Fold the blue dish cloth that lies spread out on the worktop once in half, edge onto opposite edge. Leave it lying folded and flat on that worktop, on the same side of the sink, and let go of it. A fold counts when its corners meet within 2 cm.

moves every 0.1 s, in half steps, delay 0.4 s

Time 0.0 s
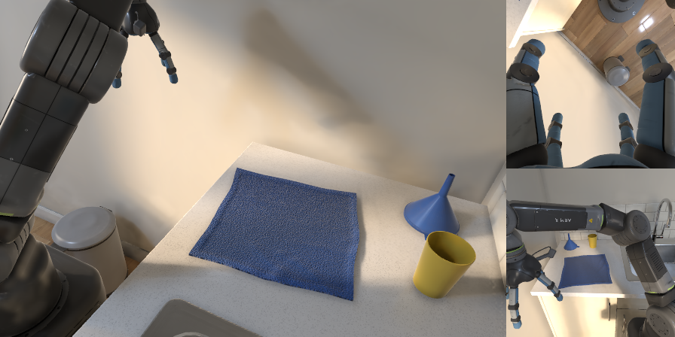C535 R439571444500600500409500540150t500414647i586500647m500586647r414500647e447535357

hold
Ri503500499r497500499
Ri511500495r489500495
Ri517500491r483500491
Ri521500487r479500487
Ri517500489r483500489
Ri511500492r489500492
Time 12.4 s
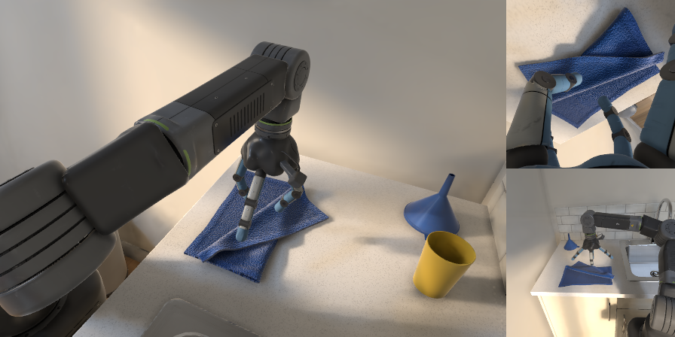C535 R515605373499600499407500536040t500472647i614500629m500528647r386500629e460556302

R540508523
hold
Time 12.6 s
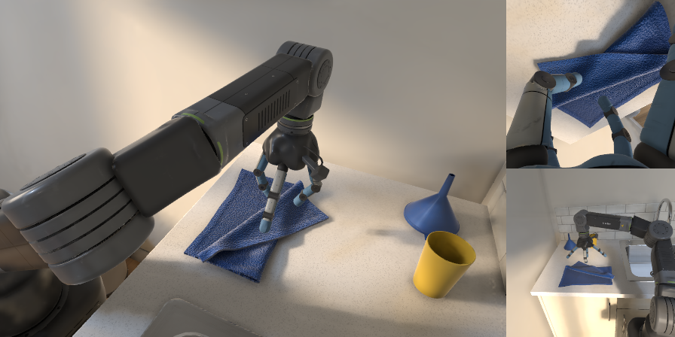C535 R524606379499600500407500536040t500472647i614500629m500528647r386500629e466558311

R504502502
hold
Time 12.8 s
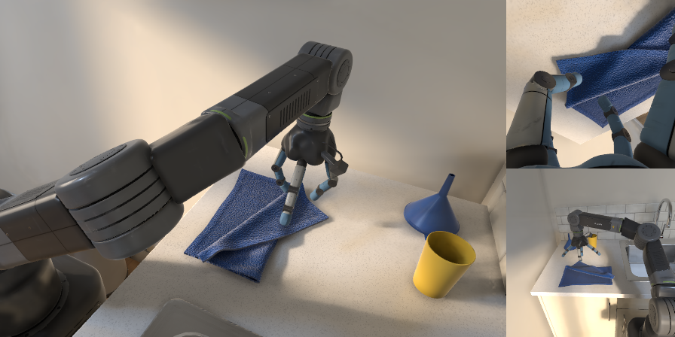C535 R533607385499600500407500536040t500472647i614500629m500528647r386500629e471561320

hold
R510528498500490500500
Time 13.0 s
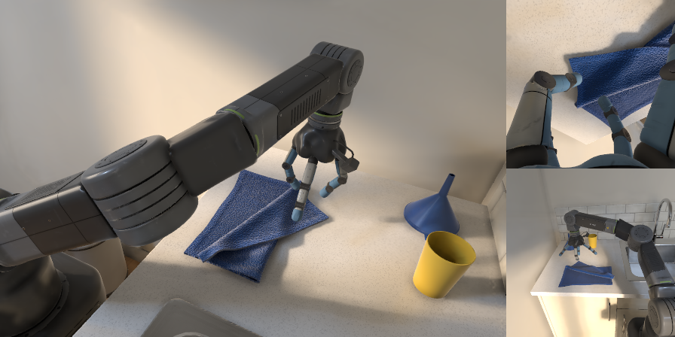C535 R537608388499600500407500536040t500472647i614500629m500528647r386500629e473563325

R519554495500480500500
R525576493500472500500
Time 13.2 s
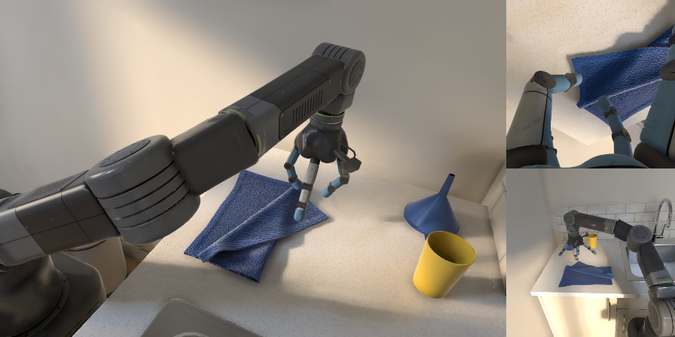C535 R538608388500600500407500536040t500472647i614500629m500528647r386500629e474563326

R519572495500474500500
R512558496500482500500
R504540500
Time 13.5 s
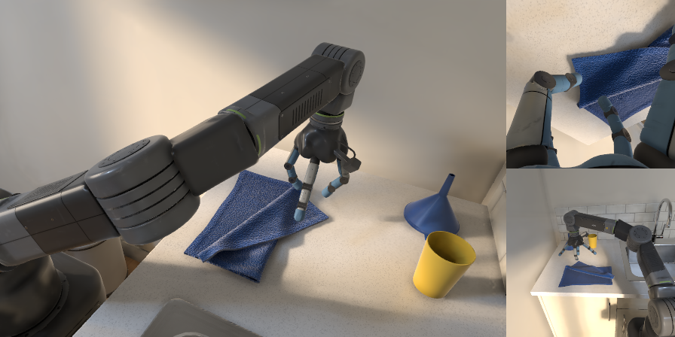C535 R538609388500600500406500535040t500472647i614500629m500528647r386500629e474564326

R500520500
hold
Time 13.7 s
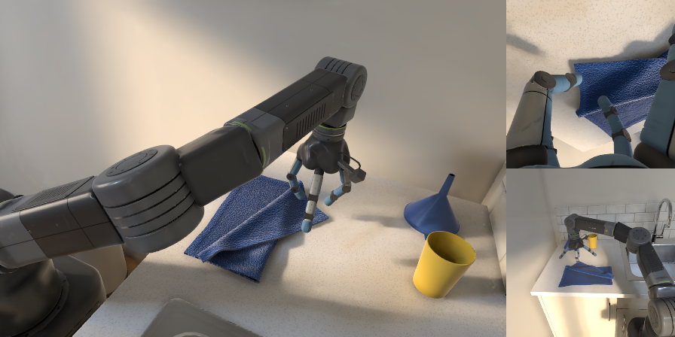C535 R540615388500600500404500527040t500472647i614500629m500528647r386500629e475567325

hold
R496504500t500503500m500498500
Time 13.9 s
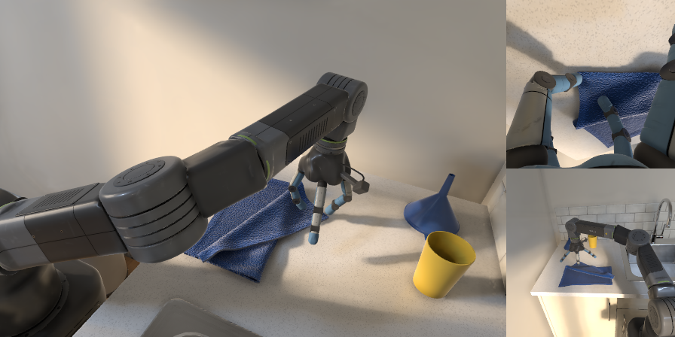C535 R542621387500600500402500521040t500472647i614500629m500528647r386500629e477570324

R490504502t500508500m500493500
R486504503t500505498i500500501m500494498
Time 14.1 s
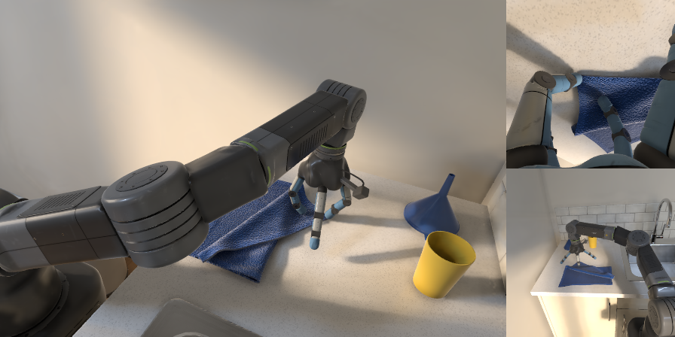C535 R542623387500600500402500519039t500472646i614500629m500527646r386500629e477571324

R486504503t500516492i496500503m500476489r505500504
R486504503t500526484i494500505m500464476r506500505
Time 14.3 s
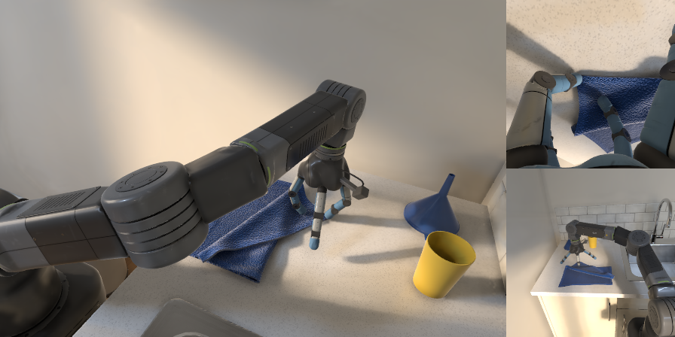C535 R542623387500600500402500519039t500472646i614500629m500527646r386500629e477571324

R486502503t500526484i491500507m500465474r506500505
R486500503t500518489i494500504m500476482r506500505
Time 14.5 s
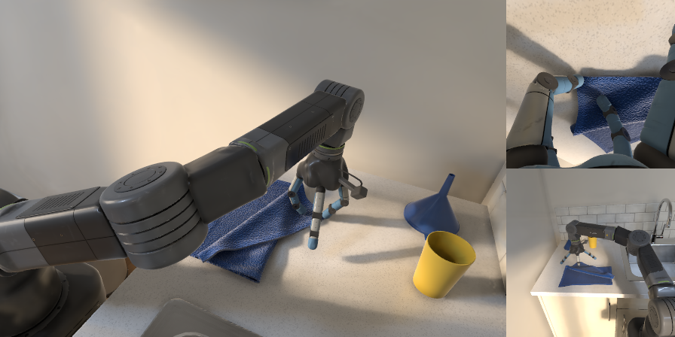C535 R541623387500600500402500519030t500477646i615500629m500524646r386500629e477570323

R486500503i497500502r506500505
Ri499500500m500475482r507500505
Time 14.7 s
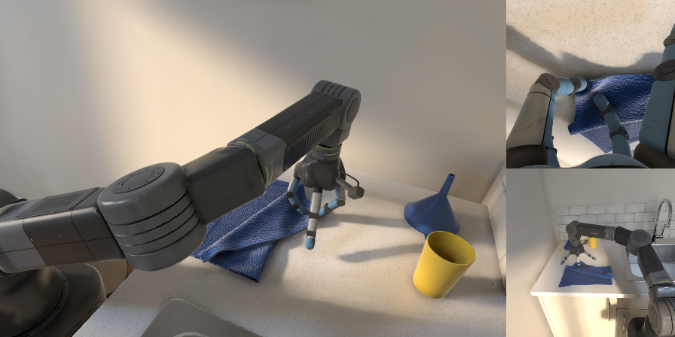C535 R540624388500600500402500519010t500485642i612500632m500512640r388500631e476570322

Rt500519487i501500499m500473480r507500504
Rt500521487m500472480r507500504
